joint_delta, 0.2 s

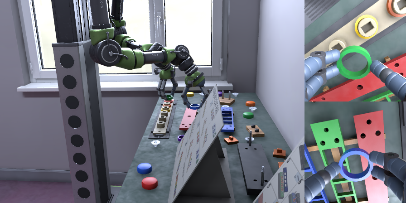R joints -38 -5 93 -32 -62 -123, 419 -22 118, 0 1 -100, -99 17 0, 39, tips 0 -29 145, 12 27 146, -12 28 147. L joints -42 -25 109 -40 -87 -85, 283 131 117, 0 0 -100, 64 77 0, 39, tips 0 28 145, 12 -28 146, -12 -28 146. Torso joints 767. Base. Camera 434 -1391 557, -15 94 -29, 99 14 -5

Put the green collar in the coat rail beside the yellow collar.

R499503497499498501485t500513497i500490497m500488497 L504500500501503497486t500487496i500511497m500510497 B483474500
